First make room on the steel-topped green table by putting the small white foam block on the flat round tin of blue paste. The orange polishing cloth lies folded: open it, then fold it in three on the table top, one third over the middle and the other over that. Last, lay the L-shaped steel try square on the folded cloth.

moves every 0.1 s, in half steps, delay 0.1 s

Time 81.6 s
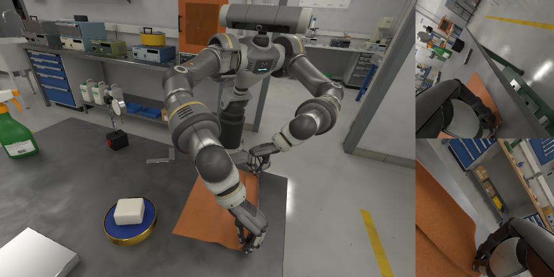C532 R533604315494597478596499470000t514531605i518543606m504542607r489539602l476540592e485541399 L550604376489596476596504471000t511470605i518459605m502460607r490462602l477460592e626556436

R518498494 L520498496
R513500498 L511500496
hold
L499500502
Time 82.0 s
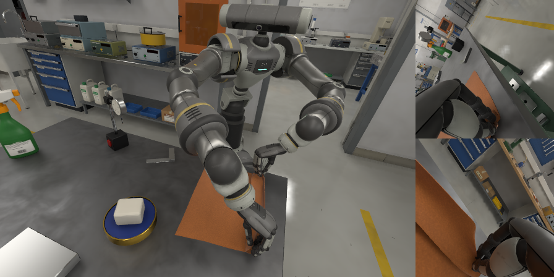C532 R537603314494597478596499470000t514531605i518543606m504542607r489539602l476540592e488541398 L554603375489596476596504471000t511470605i518459605m502460607r490462602l477460592e628556437

hold
hold
R498500499498498499500 L500500500500500497500
R496498499498498493500 L497498500498498493500
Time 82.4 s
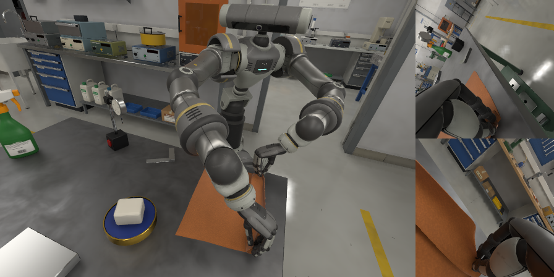C532 R537603314494597478596499471000t514531605i518543606m504542607r489539602l476540592e488541398 L554603375489596476596504471000t511470605i518459605m502460607r490462602l477460592e628556437

R493494502497500485500 L493494502496498486500
R489490504497500476500e475510510 L489490504494500479500
R487490502498500472500 L489490504492500472500
R487492502496500470500 L489490504491500471500
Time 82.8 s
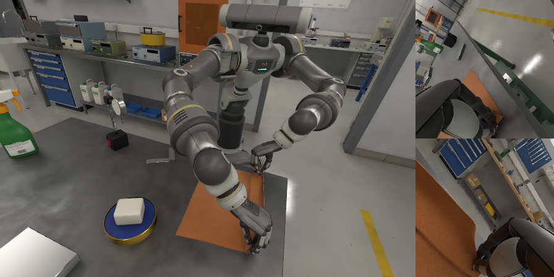C532 R536602315507597476595486471000t514531605i518543606m504542607r489539602l476540592e484543400 L553602375501596472595490471000t511470605i518459605m502460607r490462602l477460592e626552436

R487494502496498470500 L486492504491500471500
R486494501496498468500e481540516 L486494504492500469500e467476490
R485494503496498468500e487546515 L485494505492500469500e463490491
R483498504498498469500e493544515 L483496504492500472500e461494493
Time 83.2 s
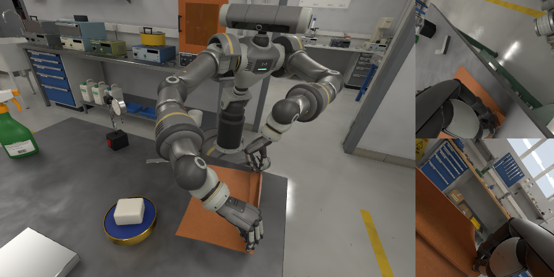C532 R534600315530592474589463473000t514531605i518543606m504542607r489539602l476540592e480550403 L551600376523591466590467473000t511470605i518459605m502460607r490462602l477460592e619544433

R485496503498496469500e501540511 L483496504492500472500e459496496
R487498502496496470500e508540507 L485498505491500471500e457500497
R487500502495496472500e510538506 L486498504491500474500e459504499
R487500502496498478500m500492496e513530503 L489498504494500479500e466504500
